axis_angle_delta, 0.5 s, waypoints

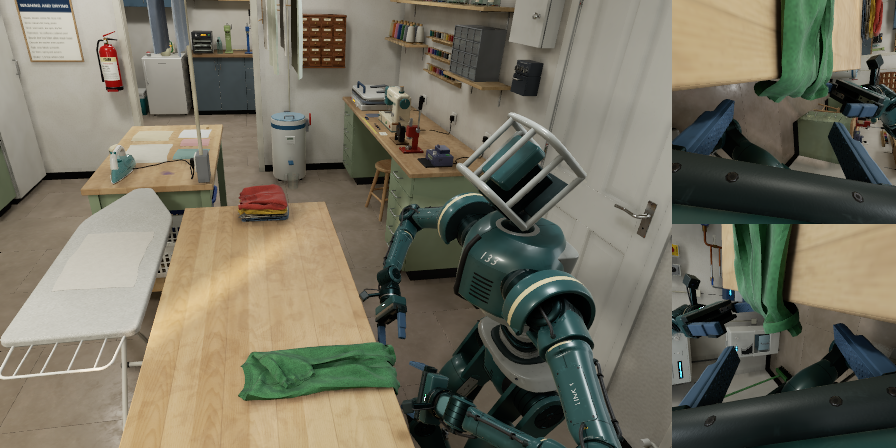R 294 -75 883, 15 87 -47, 33 -49 -81, 100. L 291 100 885, 22 -85 -47, -28 -52 81, 100. Base. Camera 631 919 1790, -14 -88 -46, -99 15 2

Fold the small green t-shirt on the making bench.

right position: 0.7 2.0 -0.2; rotation: 0.40 -0.01 -0.92 4.2
left position: 0.8 -1.1 -1.2; rotation: -0.38 -0.16 0.91 5.4
base: 0.0 0.0 0.0
